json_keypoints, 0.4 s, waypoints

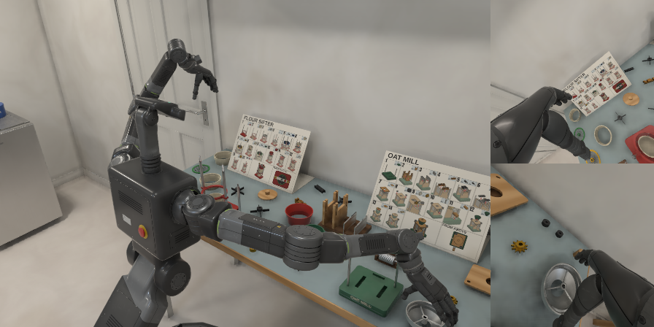R 365 -794 61, -5 0 -100, 3 -100 0, 96, tips 15 -22 118, 21 115 119, 4 115 120, -12 116 116, -28 113 96. L 467 248 492, 0 0 -100, -100 0 0, 96, tips 15 12 123, 21 -106 124, 4 -106 125, -13 -107 122, -28 -104 102. Base. Camera -560 -1044 991, 61 64 -46, 70 -71 -6
{"right": {"points": [371.5, -793.9, 180.5, 363.2, -735.7, 60.9, 366.8, -851.7, 60.5], "thumb": [14.9, -21.6, 117.7], "index": [21.0, 115.1, 118.6], "middle": [4.1, 115.0, 119.6], "ring": [-12.4, 115.9, 116.2], "little": [-28.3, 112.9, 96.1]}, "left": {"points": [467.4, 247.6, 612.4, 409.4, 247.7, 492.4, 525.4, 247.8, 492.4], "thumb": [15.0, 12.0, 123.1], "index": [21.1, -105.7, 124.2], "middle": [4.0, -106.2, 125.3], "ring": [-12.6, -106.9, 121.5], "little": [-28.1, -104.4, 102.2]}, "base": [0.0, 0.0, 0.000]}

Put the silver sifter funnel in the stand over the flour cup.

{"right": {"points": [371.5, -793.5, 160.3, 363.5, -735.9, 40.3, 368.1, -851.8, 40.5], "thumb": [14.9, -21.8, 117.6], "index": [21.0, 114.7, 118.1], "ring": [-12.4, 116.0, 116.3], "little": [-28.5, 113.1, 95.8]}, "left": {"points": [467.6, 247.6, 612.2, 409.6, 247.6, 492.2, 525.6, 247.7, 492.2]}, "base": [-0.2, 0.2, 0.000]}
